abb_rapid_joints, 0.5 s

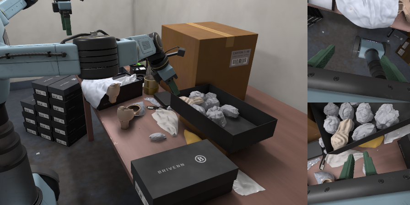R joints 96 31 -103 79 -108 63 61, 637 -193 875, 50 -2 -87, -11 -99 -3, 22. L joints 116 61 -87 122 -65 105 -115, 330 259 1034, 0 0 -100, 0 -100 0, 110. Torso joints 173. Camera 186 -937 1268, 39 80 -46, 90 -43 2
T_ROB_R: MoveAbsJ [96.0,31.5,-102.8,79.3,-108.4,63.3,61.3], vmax, fine, tool0;
T_ROB_R: g_MoveTo 22.4;
T_ROB_L: MoveAbsJ [115.9,60.6,-86.5,121.8,-64.8,104.8,-115.1], vmax, fine, tool0;
T_ROB_L: g_MoveTo 110.0;
Set_torso [173.5];

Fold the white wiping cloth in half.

T_ROB_R: MoveAbsJ [95.9,31.4,-102.8,79.1,-108.4,63.2,61.2], vmax, fine, tool0;
T_ROB_L: MoveAbsJ [115.8,60.7,-86.6,121.9,-65.0,104.7,-115.1], vmax, fine, tool0;
Set_torso [122.1];
